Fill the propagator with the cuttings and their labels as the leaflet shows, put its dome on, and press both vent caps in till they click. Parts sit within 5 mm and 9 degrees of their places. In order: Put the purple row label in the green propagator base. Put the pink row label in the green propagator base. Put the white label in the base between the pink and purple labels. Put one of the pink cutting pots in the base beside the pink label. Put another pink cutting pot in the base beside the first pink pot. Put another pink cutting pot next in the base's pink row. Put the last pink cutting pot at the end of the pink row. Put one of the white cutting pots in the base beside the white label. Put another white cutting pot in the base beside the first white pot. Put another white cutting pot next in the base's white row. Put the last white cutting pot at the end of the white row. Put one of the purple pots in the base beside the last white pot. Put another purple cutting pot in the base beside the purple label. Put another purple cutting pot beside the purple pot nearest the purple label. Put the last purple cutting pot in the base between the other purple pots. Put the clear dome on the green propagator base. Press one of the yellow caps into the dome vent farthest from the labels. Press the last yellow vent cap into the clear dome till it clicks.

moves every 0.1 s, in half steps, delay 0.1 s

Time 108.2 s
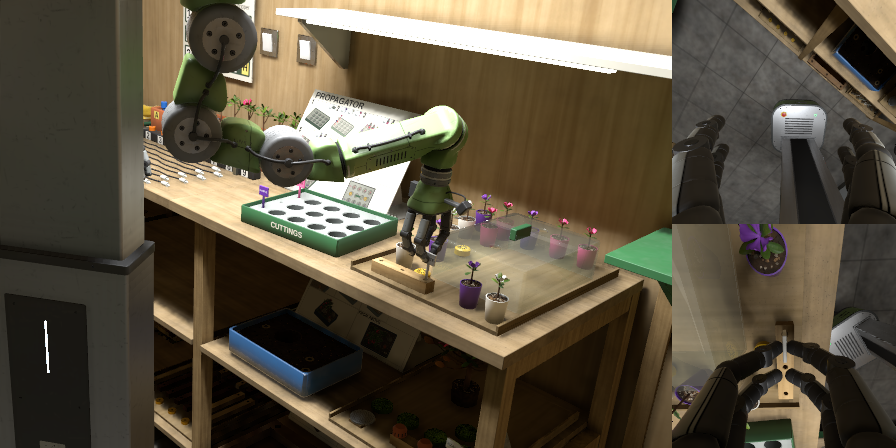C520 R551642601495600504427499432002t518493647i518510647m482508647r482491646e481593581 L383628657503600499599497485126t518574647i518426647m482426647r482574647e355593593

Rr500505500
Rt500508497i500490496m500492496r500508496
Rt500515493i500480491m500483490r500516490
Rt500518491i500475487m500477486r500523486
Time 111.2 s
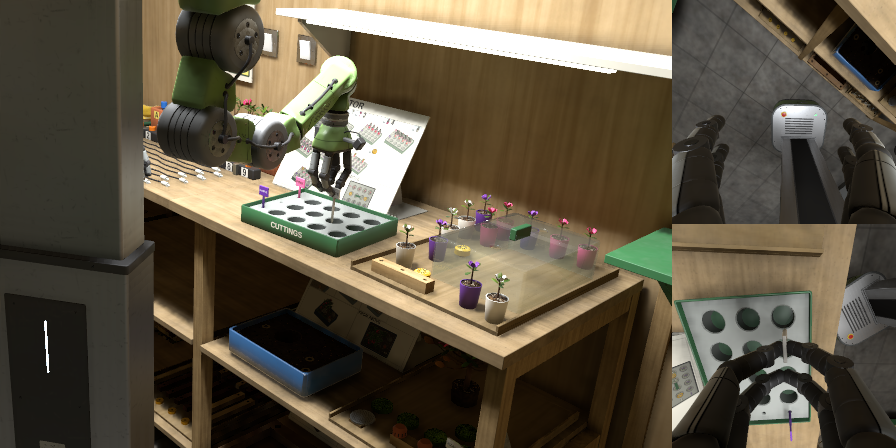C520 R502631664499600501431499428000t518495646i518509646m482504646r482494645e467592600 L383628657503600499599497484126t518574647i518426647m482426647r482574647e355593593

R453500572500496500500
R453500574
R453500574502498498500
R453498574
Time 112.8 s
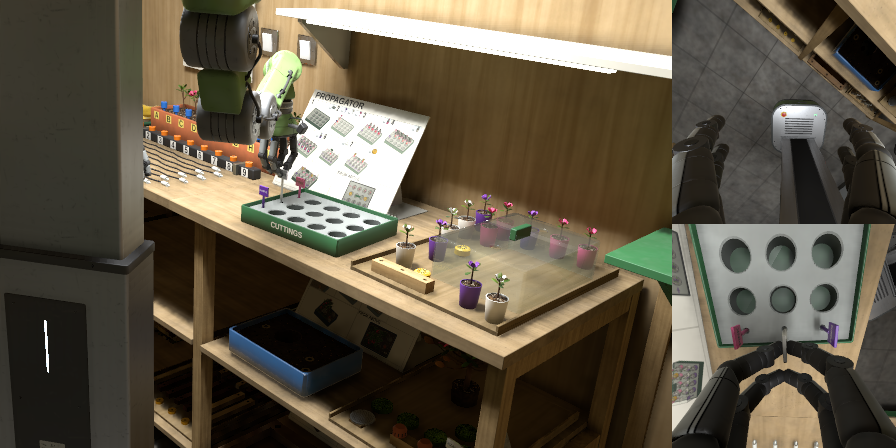C520 R472636711500600500433500426000t518495646i518509646m482504646r482494645e461587635 L383628657503600499599496484126t518574647i518426647m482426647r482574647e355593593

hold
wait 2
R502498496
hold
hold
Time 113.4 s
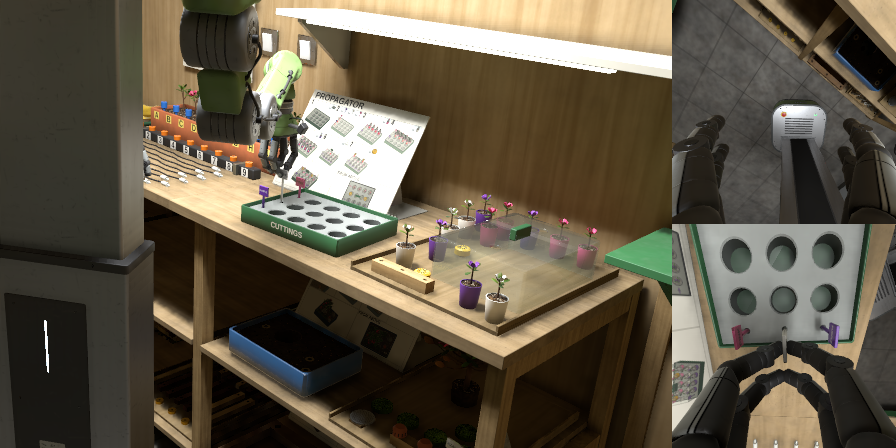C520 R472636711500600500433500426000t518495646i518509646m482504646r482494645e461587635 L383628657503600499599496485126t518574647i518426647m482426647r482574647e355593593

hold
R500500498
R500502498
R500504498
R500508498
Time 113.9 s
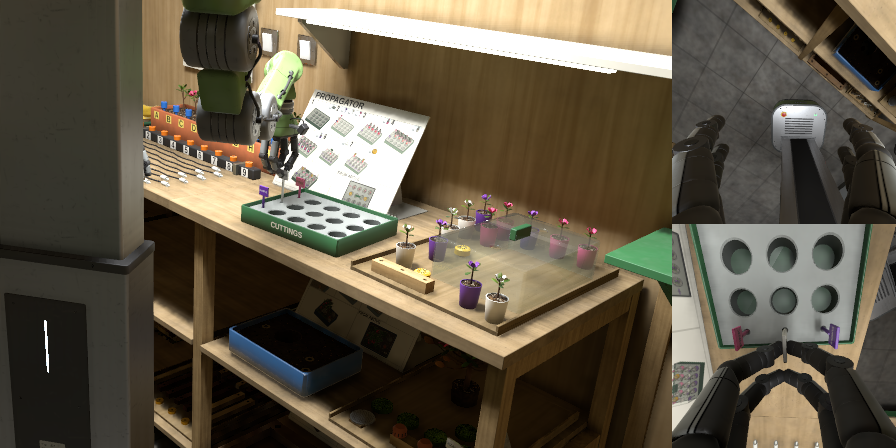C520 R472636711500600500433500426000t518495646i518509646m482504646r482494645e461587635 L383628657503600499599496485126t518574647i518426647m482426647r482574647e355593593

R500510498
R500510498
R500510498
R500510498
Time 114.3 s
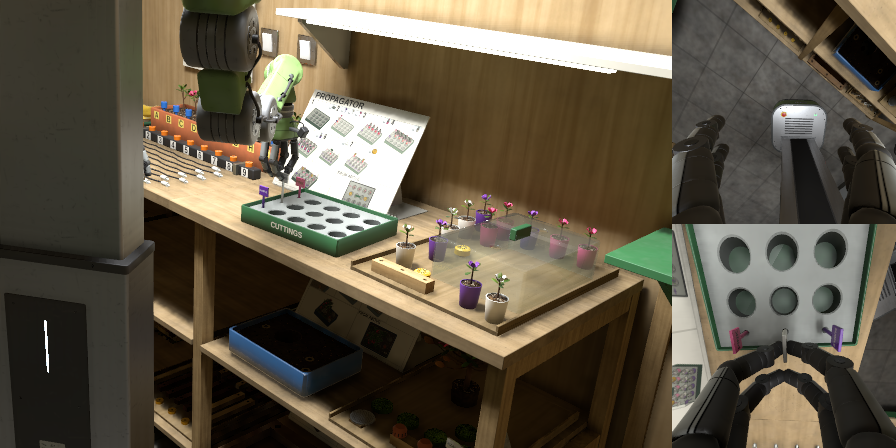C520 R472638711500600500433500426000t518495646i518509646m482504646r482494645e461588635 L383628657503600499599496485126t518574647i518426647m482426647r482574647e355593593

R500510498
R498510498
R498510498
R500510498
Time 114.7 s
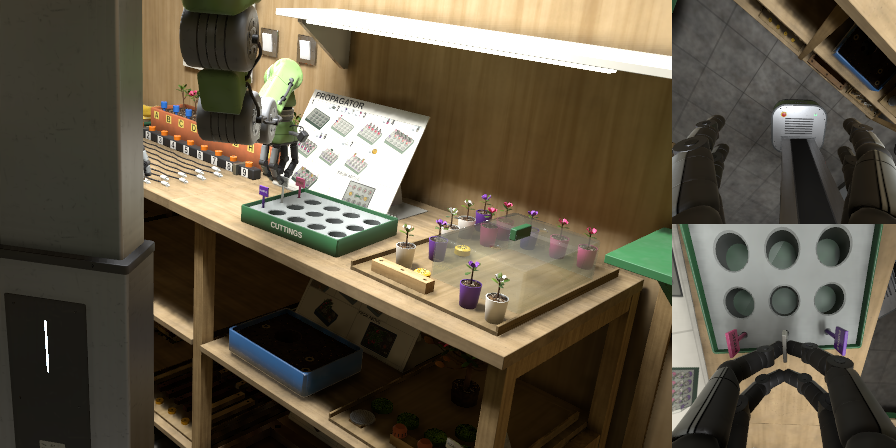C520 R472641711500600500433500426000t518495646i518509646m482504646r482494645e461589635 L383628657503600499599496485126t518574647i518426647m482426647r482574647e355593593

R500510498
R500510496
R500510496
R500510498
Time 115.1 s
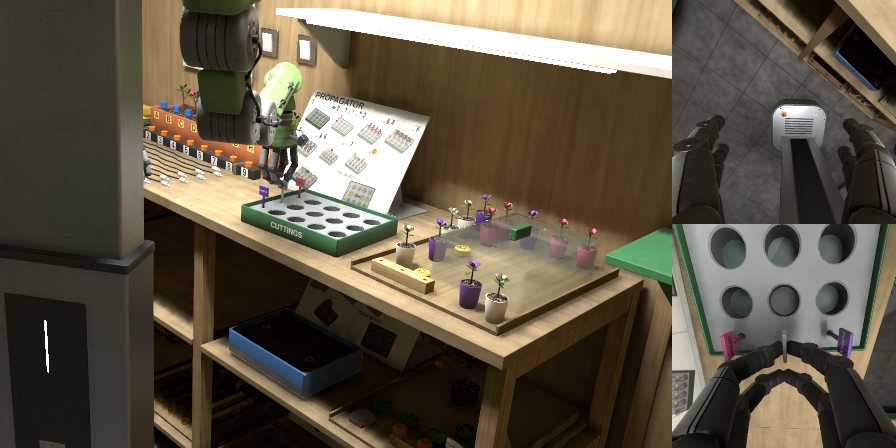C520 R472643711500600500433500426000t518495646i518509646m482504646r482494645e461590634 L383628657503600499599496485126t518574647i518426647m482426647r482574647e355593593

R500506498
R500498496
R500498496
hold
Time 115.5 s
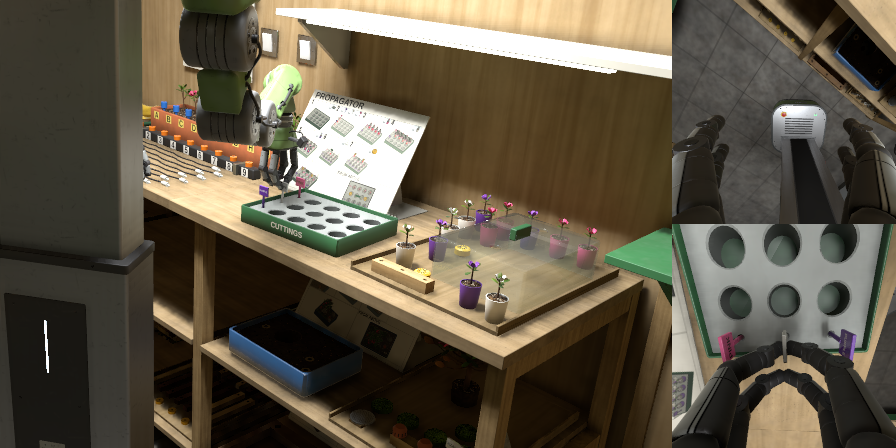C520 R472644711500600500433500426000t518495646i518509646m482504646r482494645e461591634 L383628657503600499599496484126t518574647i518426647m482426647r482574647e355593593

hold
hold
hold
Rt500511495i500484493m500485493r500514493
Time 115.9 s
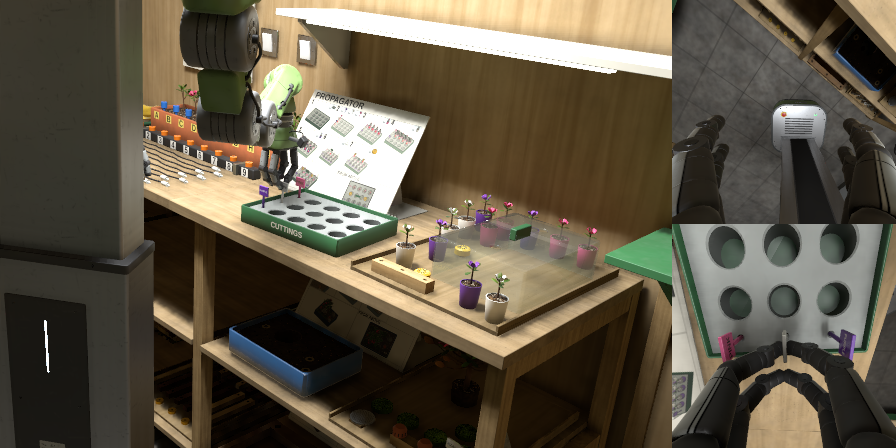C520 R472644711500600500433500426000t518495646i518509646m482504646r482494645e461591634 L383628657503600499599496485126t518574647i518426647m482426647r482574647e355593593

Rt500503499i500496499m500496499r500504499
Rt500499500i500501500m500501500r500499500
Rt500499500i500501500m500501500r500499500
Rt500498499i500501499m500502499r500499499
Rt500498499i500502499m500502499r500498499
Rt500492500i500507500m500507500r500493500
Ri500507501m500508501
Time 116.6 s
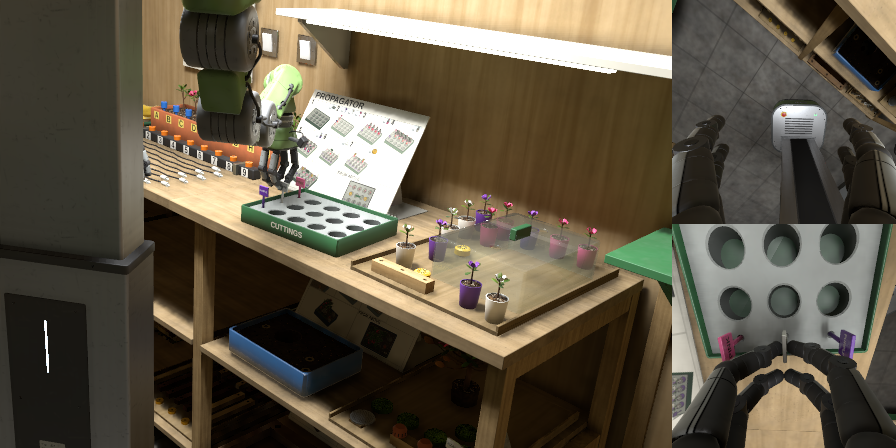C520 R472644711500600500433500426004t518492646i518511646m482507646r482492645e461591634 L383628657503600499599496485126t518574647i518426647m482426647r482574647e355593593

Ri500504501
Ri500500501r500497501
Ri500499500
Rm500501500
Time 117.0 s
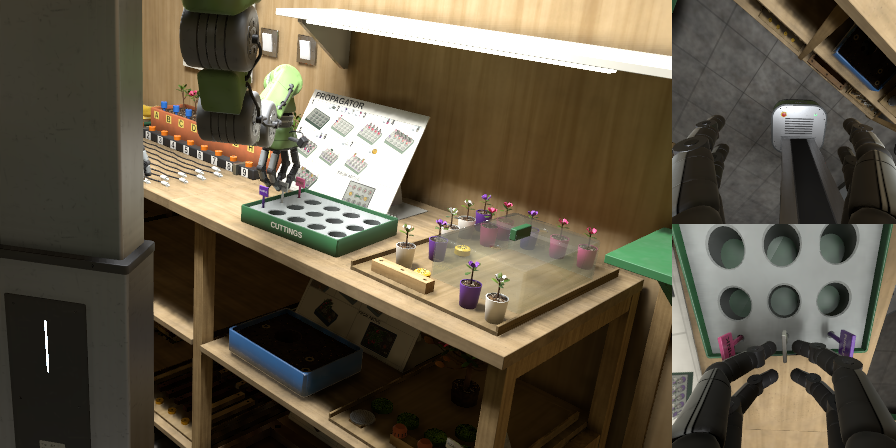C520 R472644711500600500433500426016t518484647i518516647m482515647r482485647e461591634 L383628657503600499599496485126t518574647i518426647m482426647r482574647e355593593

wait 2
R500492498 L500498508500498500500
R500484500 L502498520500496500500
R500476500 L504498536500492500500
R500470500 L504500546500490500500
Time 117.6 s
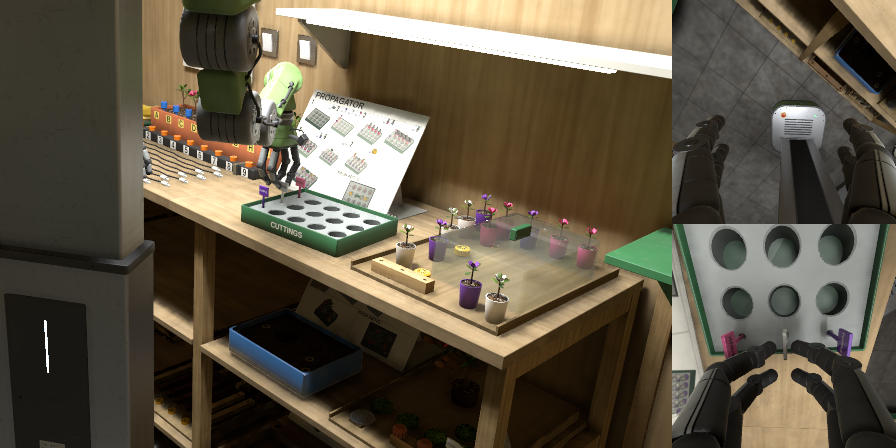C520 R472642711500600501433500426016t518484647i518516647m482516647r482484647e461590634 L383628660503600499599496486126t518574647i518426647m482426647r482574647e356592595

R500462498 L497498558502488500500
R500454498 L487496564502488500500
R506452494 L467496558502486500500
R514454492 L448496545502484500500
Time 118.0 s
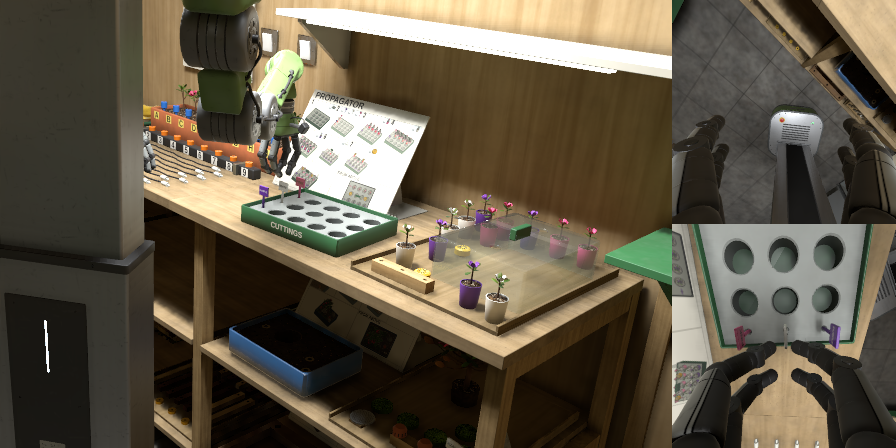C520 R473634711500600501433500426016t518484647i518516647m482516647r482484647e461587635 L382627673503600498600497495126t518574647i518426647m482426647r482574647e359592605

R524466488 L434498525502484500500
R534474484498498500500t500498500i500502500m500502500r500498500 L428500513502486500500
R540486482498496500500 L426500507502486500500
R544490482t500498500i500502500m500502500r500498500 L426498505500486500500
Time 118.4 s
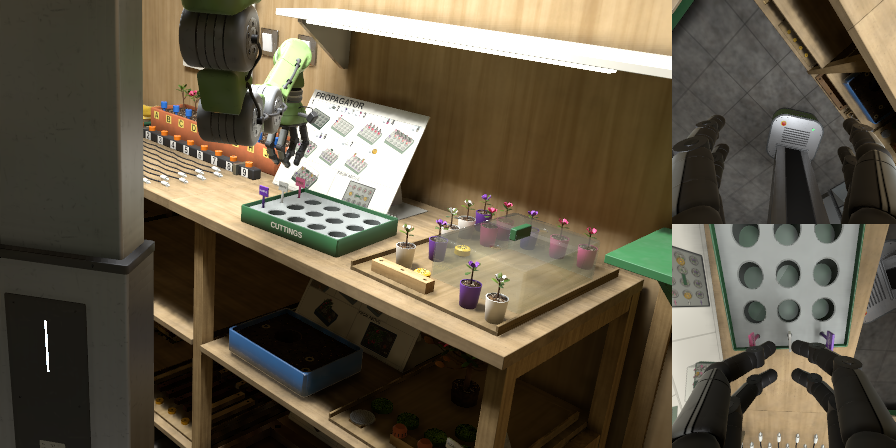C520 R478628709500600500433500425017t518483647i518517647m482517647r482484647e464583635 L369627678504600500600496506126t518574647i518426647m482426647r482574647e358592609

R544494482500498500500t500498500i500502500m500502500r500497500 L424498505500484502500
R546492484500498500500t500498500i500502500m500502500 L422500507500484502500
R546492484500496500500t500497500i500503500m500503500r500497500 L424502505500486502500
R544490484 L426502499500486502500
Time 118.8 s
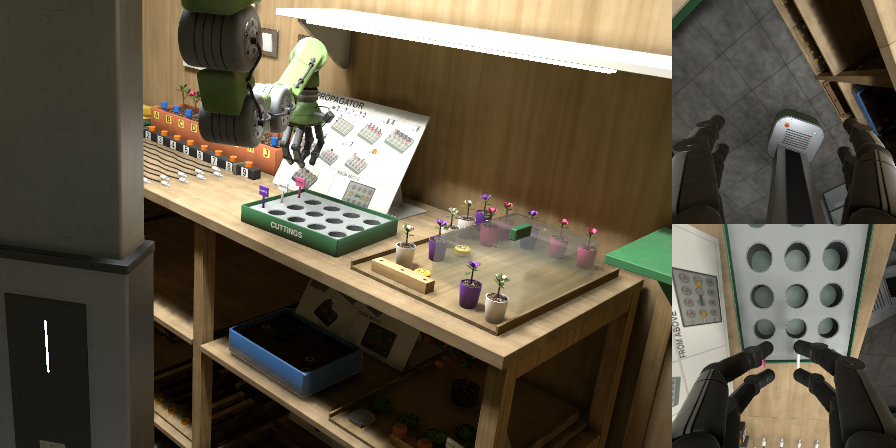C520 R488627706499600500435500424022t518481647i518519647m482519647r482481647e468582633 L353627680504600500598496517126t518574647i518426647m482426647r482574647e355591609

R544492484500498500500t500497500i500503500m500503500r500497500 L424500493502486502500
R544492484500496500500 L422498489502484500500
R544492484t500497500i500503500m500504500r500497500 L424496483500484500500
R542492484500498498500m500503500 L424496479500486502500
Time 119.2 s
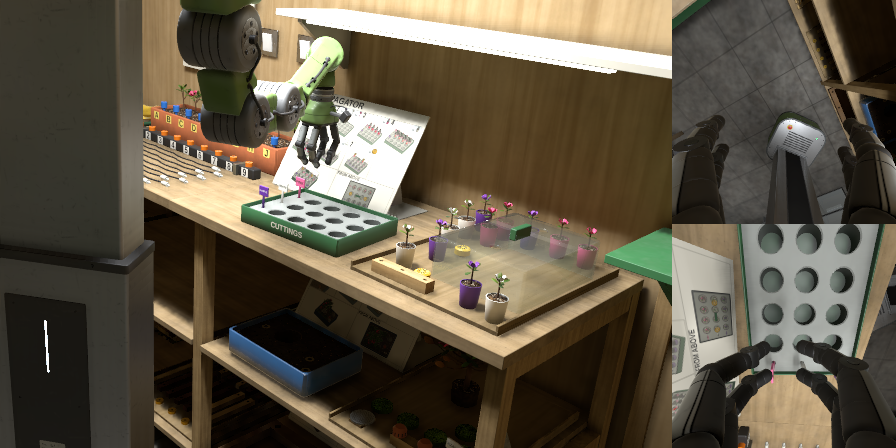C520 R497625703499600500437500422029t518477647i518522647m482522647r482478647e472581632 L338628679504600501596495527126t518574647i518426647m482426647r482574647e351591609

R542492484500498498500t500497500i500504500m500504500r500497500 L426498475500486502500
R542492482500496500500m500502500 L428500471500486502500
R544490482t500497500i500504500m500503500r500496500 L432500467500484502500
R544490482500498500500i500502500 L434500465500484502500
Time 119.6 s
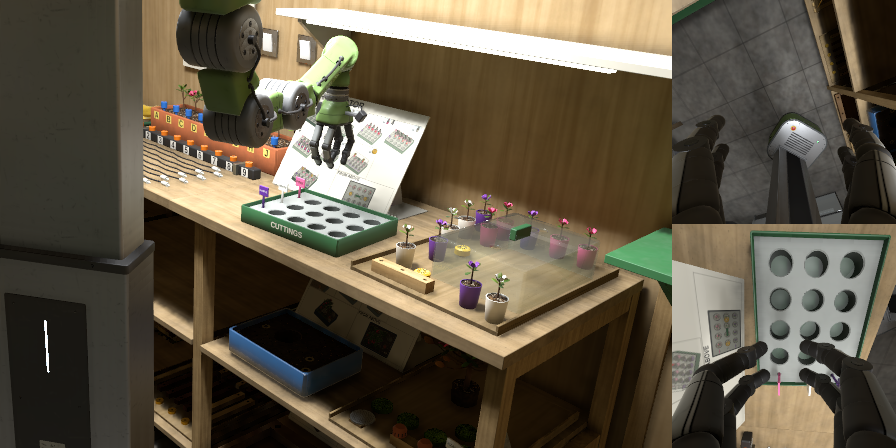C520 R506624701499600500438500421036t518474647i518526647m482526647r482475647e476579631 L323628674504600501593496537126t518574647i518426647m482426647r482574647e349590608

R544488484500498498500t500497500i500503500m500503500r500497500 L432500463500486500500
R544490484500496498500 L430500463498486500500
R538490486i500501500 L438498467498486502500
R530492488500498500500 L448498473500488502500e486504502
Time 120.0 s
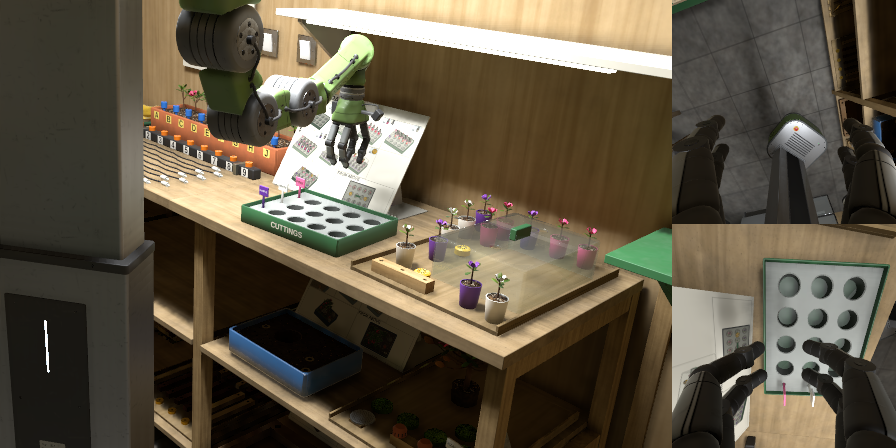C520 R515622698500600500440500420042t518471647i518529647m482529647r482471647e481577630 L309628667504600501588496547126t518574647i518426647m482426647r482574647e346590606

R522494490 L462500480500492502500e490506504
R518496492 L472500486e492502504
R510496494 L486498492500498500500e496498502
Le498500502
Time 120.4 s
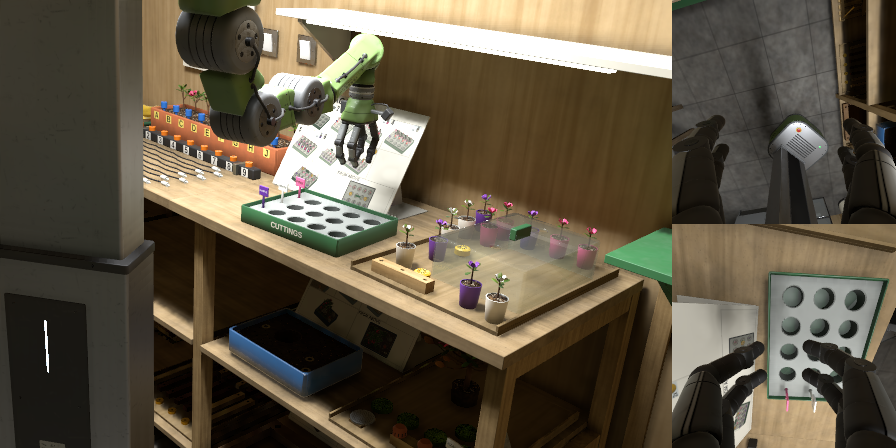C520 R520621696500600500440500420042t518471647i518529647m482529647r482471647e483576630 L302628664503600501586496551126t518574647i518426647m482426647r482574647e344590606

hold
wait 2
L498498498
R498498498 L498498496
hold
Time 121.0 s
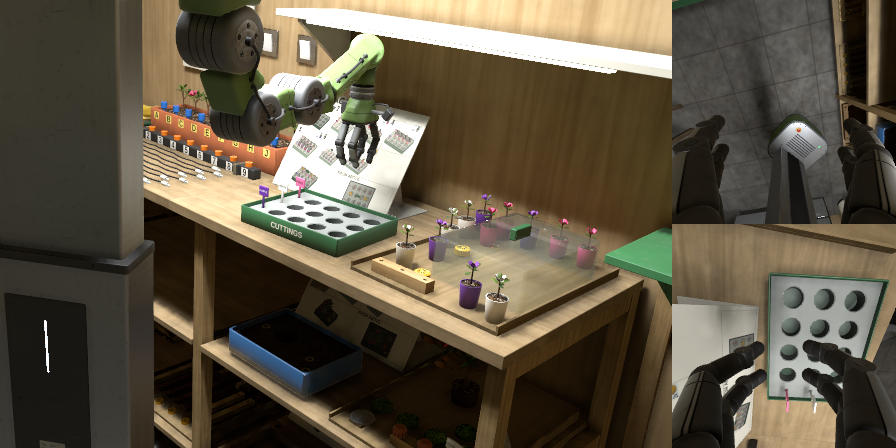C520 R520621696500600500440500420042t518471647i518529647m482529647r482471647e484576630 L302628664504600501586496551126t518574647i518426647m482426647r482574647e344590606

R498498498
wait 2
R500504498 L500504498
R500516498e500514500 L500516498e500520502
R500532498e500530500 L500534498e500538502
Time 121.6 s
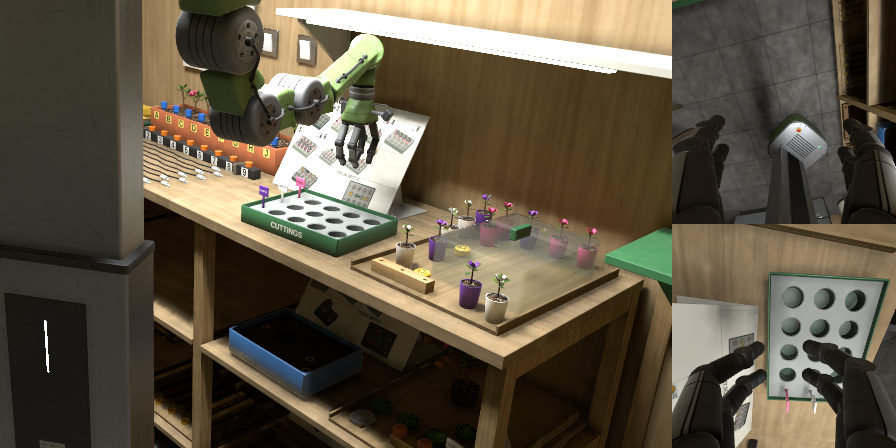C520 R520622696500600500440500420042t518471647i518529647m482529647r482471647e483576630 L302628663504600501586496551126t518574647i518426647m482426647r482574647e344590606

R498544498e500542502 L500544498e500546502
R500540498e500542502 L500540500e500542502
R500528498e500530502 L500528498e500530502
hold
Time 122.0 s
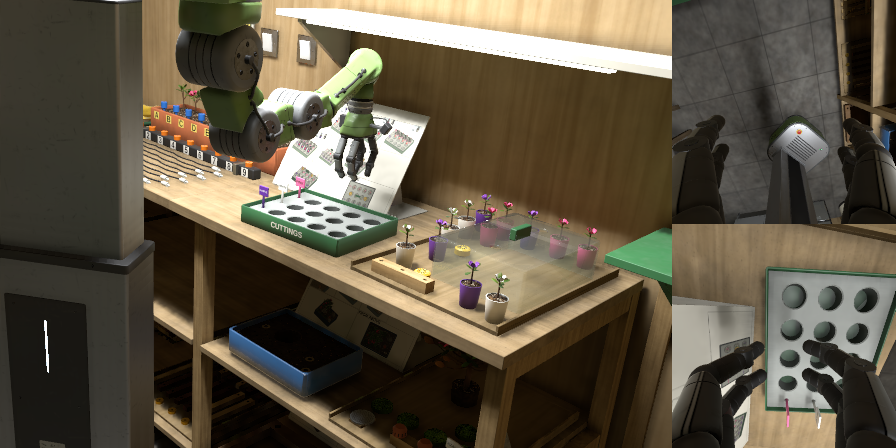C520 R520630696500600500440500420042t518471647i518529647m482529647r482471647e483584630 L302637664504600501586496551126t518574647i518426647m482426647r482574647e344598606

hold
hold
hold
hold
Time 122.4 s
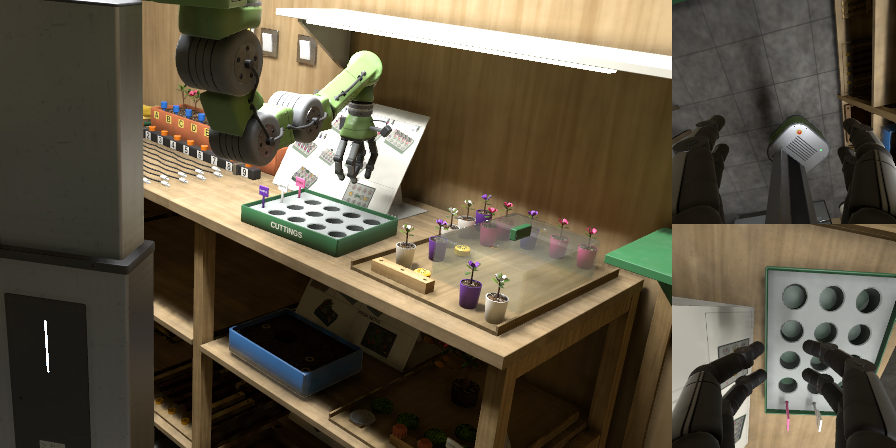C520 R520631696500600500440500420042t518471647i518529647m482529647r482471647e483585630 L302637663504600501586496551126t518574647i518426647m482426647r482574647e344600606

B500499499
B502492496
L500500498 B505480492
B509467487
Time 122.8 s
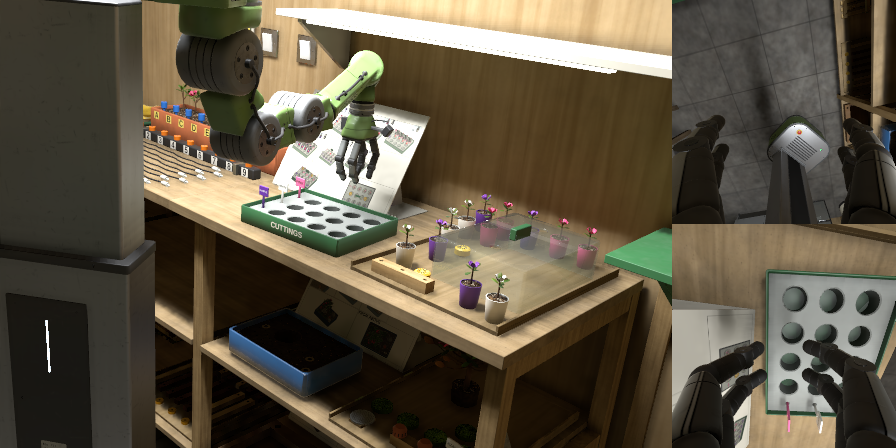C520 R522630696500600500440500420042t518471647i518529647m482529647r482471647e485585630 L304638664504600501586496551126t518574647i518426647m482426647r482574647e345600606

B511456481
B513448477
L508496498500500502500 B515441474
B516438473
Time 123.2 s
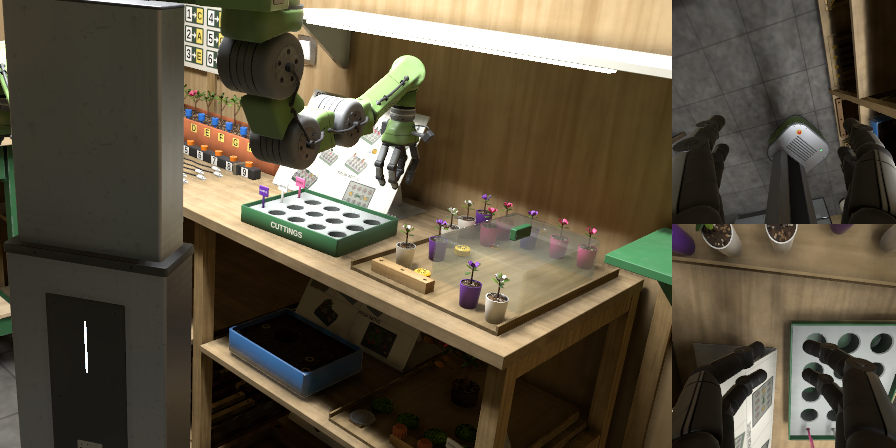C520 R549631690500600500435500424042t518471647i518529647m482529647r482471647e505585627 L330637671504600501589496546126t518574647i518426647m482426647r482574647e364600610

B515438473
B514442475
B513447477
B511455481
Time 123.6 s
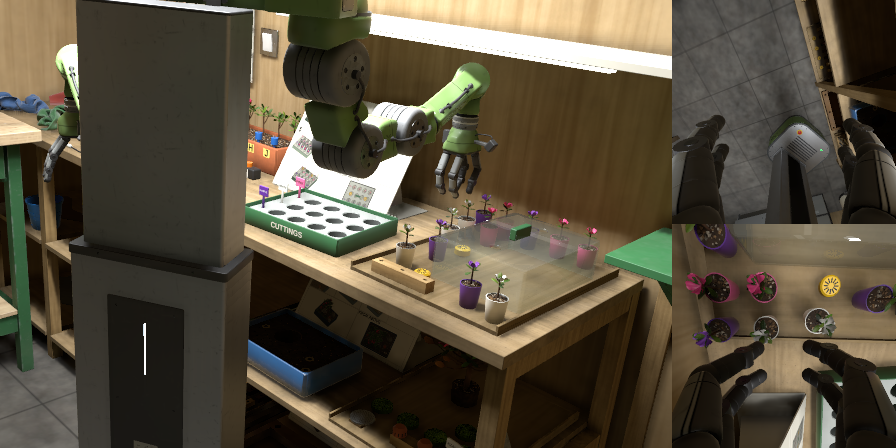C520 R584631680500600500430500429042t518471647i518529647m482529647r482471647e535585620 L364637677503600501592497539126t518574647i518426647m482426647r482574647e394600614

B509465485
L492502500 B506477490
hold
hold
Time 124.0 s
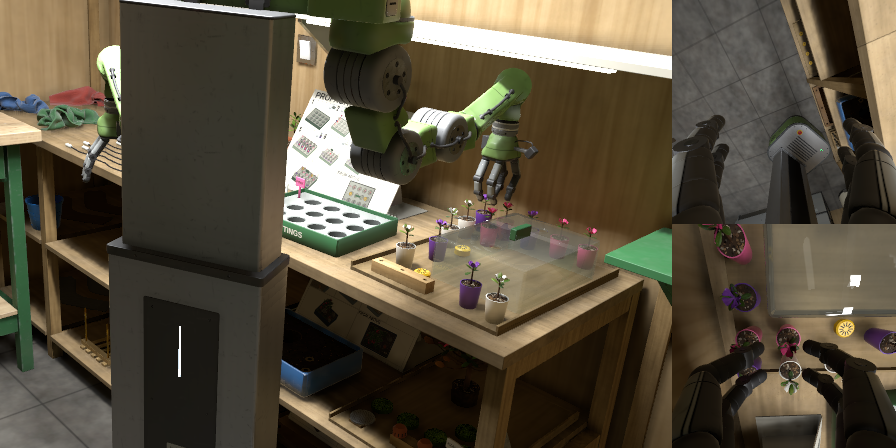C520 R602632674499600500427499431042t518471647i518529647m482529647r482471647e553585615 L382637679503600501593497536126t518574647i518426647m482426647r482574647e412600616

hold
hold
hold
hold
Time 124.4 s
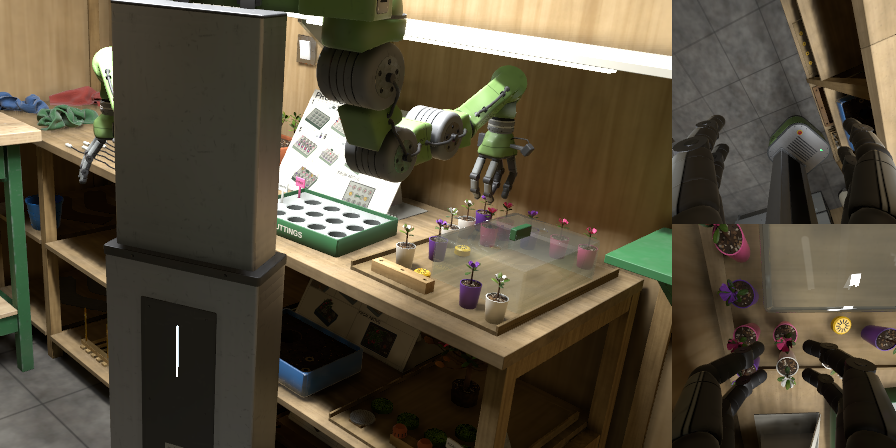C520 R600631674500600500427500431042t518471647i518529647m482529647r482471647e553585615 L380638679504600501593496536126t518574647i518426647m482426647r482574647e412600616

hold
hold
hold
hold
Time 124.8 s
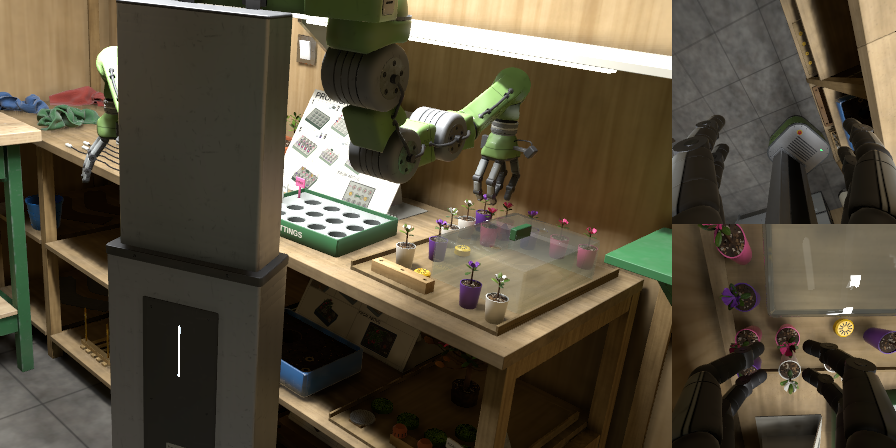C520 R601631674500600500427500431042t518471647i518529647m482529647r482471647e554585615 L381637680503600501593497536126t518574647i518426647m482426647r482574647e412600616

R498504496
R500512492
R502520490
R502526488
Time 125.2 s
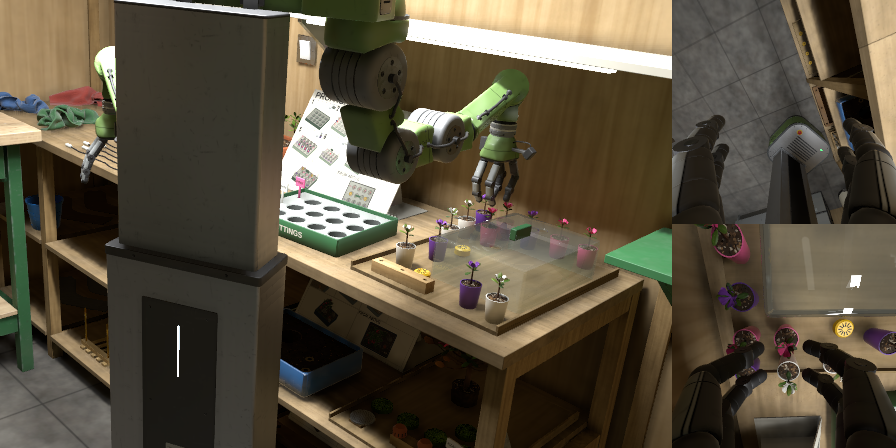C520 R601633673500600500427500431042t518471647i518529647m482529647r482471647e554586615 L381638680504600501593496536126t518574647i518426647m482426647r482574647e412600616

R500536490
R500542492
R500544494
R500542498
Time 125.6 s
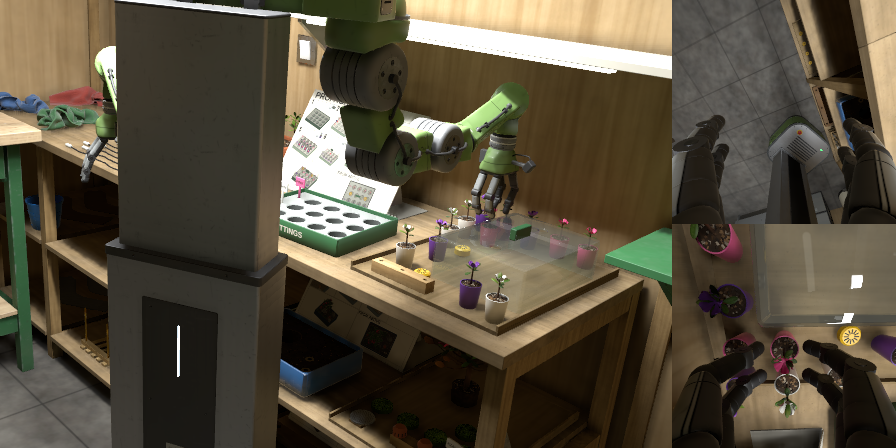C520 R601641672500600500427500431042t518471647i518529647m482529647r482471647e553591613 L381637679504600501593496536126t518574647i518426647m482426647r482574647e412600616

R500540500
R500534500
R500524498
R498516498
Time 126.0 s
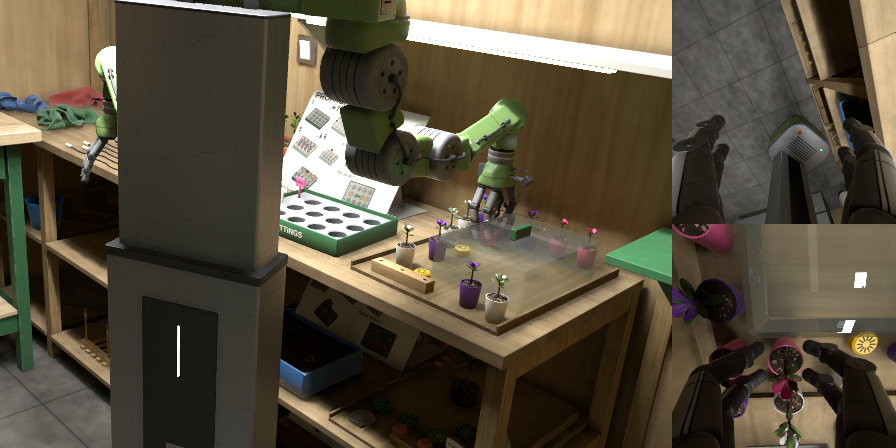C520 R602649672500600500427500431042t518471647i518529647m482529647r482471647e553595613 L381637680503600501593496536126t518574647i518426647m482426647r482574647e412600616

R498508498
hold
hold
R498500496
R498502496t500503500i500497500m500497500r500503500
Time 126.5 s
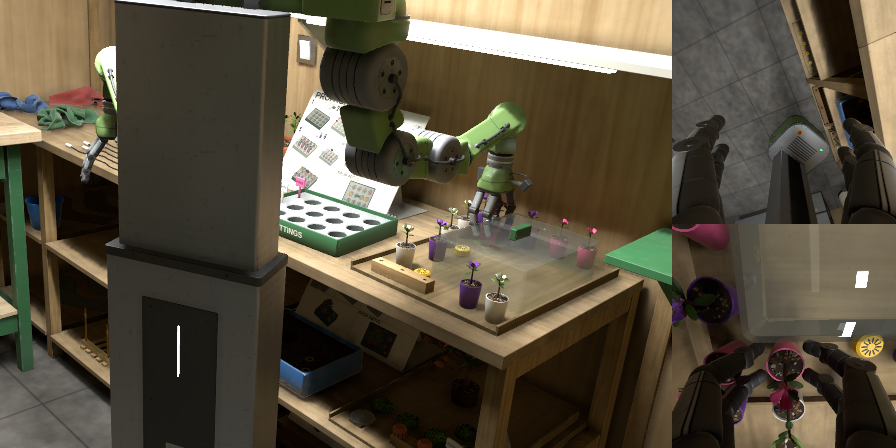C520 R601650672500600500427500431042t518471647i518529647m482529647r482471647e553596613 L381638679504600501593496536126t518574647i518426647m482426647r482574647e412600616

Rt500509500i500491500m500491500r500509500
Rt500512500i500487500m500488500r500513500
Rt500512500i500487500m500487500r500513500
Rt500503499i500496498m500495498r500504498
